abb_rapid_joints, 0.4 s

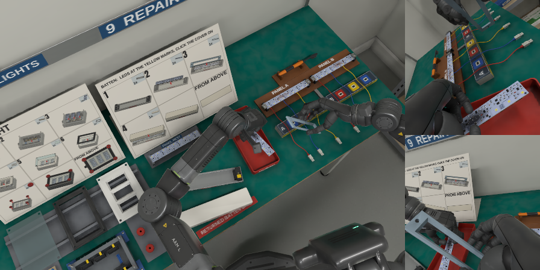R joints 83 58 -61 107 -78 49 -136, 522 -119 164, -20 74 -64, 97 25 0, 34, tips 16 22 124, 21 71 125, 4 71 125, -12 70 121, -27 67 109. L joints 81 26 -61 89 75 -72 -6, 568 23 53, 0 0 -100, -48 88 0, 10, tips 18 -29 107, 18 -64 108, 6 -44 66, -10 -42 58, -21 -41 53. Torso joints 177. Base. Camera 87 279 1191, 40 -8 -91, -18 -98 0
T_ROB_R: MoveAbsJ [82.5,58.3,-61.4,106.8,-78.2,48.7,-135.8], vmax, fine, tool0;
T_ROB_R: g_MoveTo 33.8;
T_ROB_R: Set_thumb [15.6,21.8,124.3];
T_ROB_R: Set_index [20.8,70.5,125.2];
T_ROB_R: Set_middle [4.4,70.7,125.1];
T_ROB_R: Set_ring [-12.5,70.5,121.1];
T_ROB_R: Set_little [-27.3,67.3,109.2];
T_ROB_L: MoveAbsJ [80.9,25.7,-61.3,88.5,74.8,-71.9,-5.7], vmax, fine, tool0;
T_ROB_L: g_MoveTo 9.6;
T_ROB_L: Set_thumb [17.6,-29.0,106.7];
T_ROB_L: Set_index [18.0,-63.5,108.5];
T_ROB_L: Set_middle [6.3,-43.8,65.9];
T_ROB_L: Set_ring [-10.3,-42.1,58.2];
T_ROB_L: Set_little [-21.4,-40.7,53.2];
Set_torso [176.7];
Set_base [0.0,0.0,0.0];

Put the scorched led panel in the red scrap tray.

T_ROB_R: MoveAbsJ [82.4,58.1,-61.2,106.3,-77.6,49.0,-136.7], vmax, fine, tool0;
T_ROB_R: g_MoveTo 19.3;
T_ROB_R: Set_thumb [15.9,32.9,122.2];
T_ROB_R: Set_index [20.7,65.5,124.1];
T_ROB_R: Set_middle [3.7,67.9,124.4];
T_ROB_R: Set_ring [-12.3,69.6,121.5];
T_ROB_R: Set_little [-27.2,67.2,109.2];
T_ROB_L: MoveAbsJ [78.4,25.8,-62.0,88.2,73.2,-69.7,-6.7], vmax, fine, tool0;
T_ROB_L: g_MoveTo 0.0;
T_ROB_L: Set_thumb [17.5,-31.3,105.0];
T_ROB_L: Set_index [18.8,-58.4,106.4];
T_ROB_L: Set_middle [6.3,-43.8,65.8];
T_ROB_L: Set_ring [-10.1,-41.6,58.3];
T_ROB_L: Set_little [-20.9,-40.7,53.1];
Set_base [0.1,0.1,0.0];
